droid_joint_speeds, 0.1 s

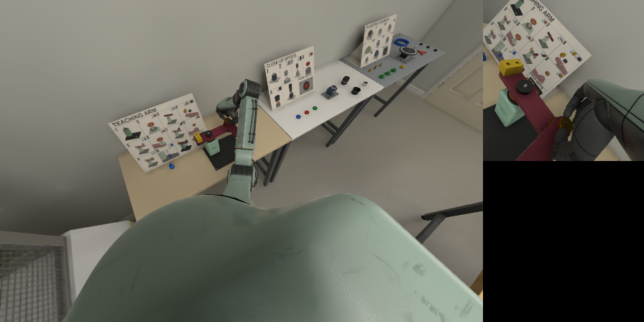R joints 40 36 85 31 -98 -48, 634 -320 190, 0 -1 -100, 95 31 -1, 12, tips 22 34 129, 23 78 131, 8 52 89, -13 48 80. Torso joints 726. Base. Head -34 60. Camera 85 -38 830, 41 -28 -87, -56 -83 0

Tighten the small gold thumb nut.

[0.02, 0.10, -0.21, 0.13, -0.10, -0.36, 0.92, -0.001, -0.014, -0.004, 0.000, 0.000, 0.000, 0.000, 0.000, 0.000, 0.000, 0.000, 0.000, 0.000, 0.000, 0.000, 0.00, 0.00, 0.00]
